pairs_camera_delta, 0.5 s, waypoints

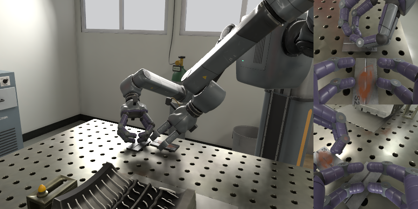R -74 139 883, 15 83 -54, -97 2 -23, 4, tips 22 -12 156, 22 12 156, -22 12 156, -22 -12 156. L 12 136 876, -60 64 48, 46 -22 86, 40, tips 22 30 156, 22 -29 156, -22 -30 156, -22 31 156. Camera 402, 4 -96 -27

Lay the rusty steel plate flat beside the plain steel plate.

R: position x=+0 y=+5 z=+1 rotation rx=-0.1 ry=+0.0 rz=-0.1 grip=+1 thumb thumb_x=+0 thumb_y=+0 thumb_z=+0 index index_x=+0 index_y=+1 index_z=+1 middle middle_x=+0 middle_y=+0 middle_z=+0 ring ring_x=+0 ring_y=-1 ring_z=+2 | L: position x=-13 y=+5 z=+9 rotation rx=+0.0 ry=-0.5 rz=-0.1 grip=+1 index index_x=+0 index_y=+0 index_z=+0 middle middle_x=+0 middle_y=+21 middle_z=-10 ring ring_x=+0 ring_y=-20 ring_z=-10
